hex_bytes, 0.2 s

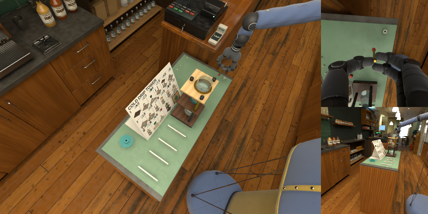R 520 887 808, 0 100 0, 83 0 -56, 0, tips 0 -12 159, 15 10 161, -15 5 159. Base. Camera 1910, 7 88 47, 100 -8 0

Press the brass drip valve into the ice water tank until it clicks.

6F778770D800800800FFF800800800800800800800800800800800800
